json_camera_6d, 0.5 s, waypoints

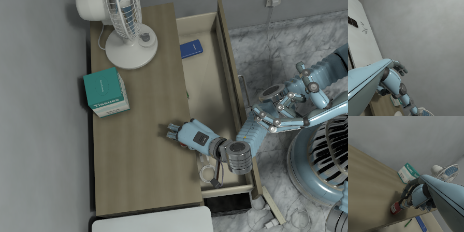R 32 76 1063, 2 19 98, -85 -52 12, 14, tips 17 74 127, 26 103 127, 6 105 127, -9 64 57, -22 62 51. L 230 -58 709, -67 -72 18, 72 -69 -5, 108, tips 16 -23 127, 26 -155 127, 7 -155 127, -10 -63 74, -22 -61 67. Camera 1269, -11 -35 -93
{"right": {"position": [0.032, 0.076, 1.063], "rotation": [-0.531, 0.833, -0.154, -0.847, -0.519, 0.115], "gripper": 0.014, "thumb": [0.017, 0.074, 0.127], "index": [0.026, 0.103, 0.127], "middle": [0.006, 0.105, 0.127], "ring": [-0.009, 0.064, 0.057], "little": [-0.022, 0.062, 0.051]}, "left": {"position": [0.230, -0.058, 0.709], "rotation": [-0.159, -0.093, -0.983, 0.724, -0.688, -0.052], "gripper": 0.108, "thumb": [0.016, -0.023, 0.127], "index": [0.026, -0.155, 0.127], "middle": [0.007, -0.155, 0.127], "ring": [-0.010, -0.063, 0.074], "little": [-0.022, -0.061, 0.067]}}

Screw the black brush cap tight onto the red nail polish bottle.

{"right": {"position": [0.032, 0.068, 1.044], "rotation": [-0.487, 0.858, -0.166, -0.873, -0.475, 0.106], "gripper": 0.001, "thumb": [0.019, 0.090, 0.121], "index": [0.024, 0.094, 0.125], "middle": [0.006, 0.093, 0.123], "ring": [-0.010, 0.065, 0.058], "little": [-0.021, 0.062, 0.051]}, "left": {"position": [0.216, -0.024, 0.719], "rotation": [-0.193, -0.207, -0.959, 0.794, -0.607, -0.029], "gripper": 0.089, "thumb": [0.016, -0.039, 0.127], "index": [0.026, -0.140, 0.127], "middle": [0.007, -0.140, 0.127], "ring": [-0.009, -0.063, 0.072], "little": [-0.020, -0.060, 0.063]}}
